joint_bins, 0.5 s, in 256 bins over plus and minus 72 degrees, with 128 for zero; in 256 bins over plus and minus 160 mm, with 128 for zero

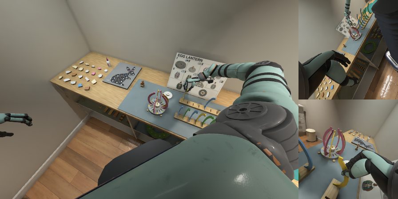R joints 40 79 -80 59 -37 74 79, 371 -483 150, -25 35 -90, 76 64 4, 1, tips 12 31 105, 18 44 106, 4 46 105. L joints 19 85 -15 103 141 -83 -31, 383 365 335, 0 -2 -100, -34 94 -2, 46, tips 12 -10 104, 18 -69 106, 3 -69 106. Torso joints 449. Base. Head -25 55. Camera 58 -31 710, 52 -24 -82, -42 -91 0

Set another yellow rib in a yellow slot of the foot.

141 146 129 148 116 138 135 0 128 128 128 128 128 128 128 128 128 128 128 128 128 128 128 128 147 128 128 128 128 128 128 128 128 128 128 128 128 128 128 128
